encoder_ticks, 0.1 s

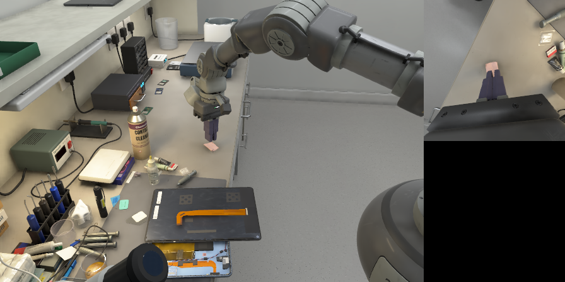R joints 72 70 -26 61 34 55 -11, 107 -633 794, 5 0 -100, 100 -2 5, 4. Torso joints 106. Camera 610 59 1348, -49 -67 -56, -80 60 -1
2862,2844,1750,2747,2437,2678,1928,4,106

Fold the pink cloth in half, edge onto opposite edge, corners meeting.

2839,2850,1729,2741,2418,2683,1957,1,106
